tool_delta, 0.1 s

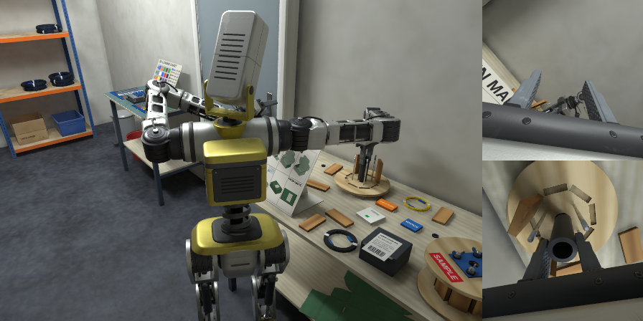R 531 691 1331, 0 100 0, -79 0 -61, 37. L 111 451 1364, 79 0 61, 41 -74 -53, 62. Base. Camera 1620, -1 46 89, 100 2 0

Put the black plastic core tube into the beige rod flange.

R499501504500500500490 L500500500 B500500500
